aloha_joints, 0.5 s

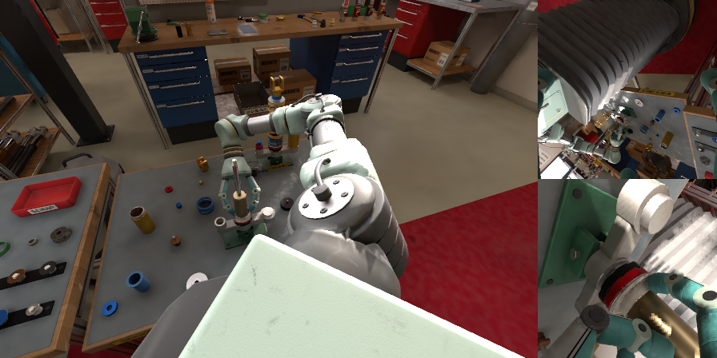R joints 54 72 -75 85 -94 118 17, 309 -377 837, -49 61 -63, -42 46 78, 44, tips 0 29 103, 27 14 147, -27 13 147. L joints 108 75 -91 92 -100 148 29, 335 378 1105, -37 -56 -74, 40 62 -68, 142, tips 0 82 147, 71 -41 147, -71 -41 147. Torso joints 333. Base. Head -63 47. Camera 61 -71 1372, 31 -61 -73, -89 -46 0
[1.892, 1.313, -1.592, 1.604, -1.749, 2.587, 0.513, 1.00, 0.000, 0.082, 0.147, 0.071, -0.041, 0.147, -0.071, -0.041, 0.147, 0.945, 1.248, -1.301, 1.486, -1.640, 2.053, 0.303, 0.31, 0.000, 0.029, 0.103, 0.027, 0.014, 0.147, -0.027, 0.013, 0.147, 0.333, 0.000, 0.000, 0.000, -1.094, 0.815]

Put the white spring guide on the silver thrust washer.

[1.892, 1.313, -1.592, 1.604, -1.749, 2.587, 0.512, 1.00, 0.000, 0.082, 0.147, 0.071, -0.041, 0.147, -0.071, -0.041, 0.147, 0.944, 1.248, -1.301, 1.483, -1.641, 2.051, 0.301, 0.43, 0.000, 0.029, 0.103, 0.040, 0.022, 0.148, -0.039, 0.020, 0.148, 0.333, 0.000, 0.000, 0.000, -1.093, 0.815]
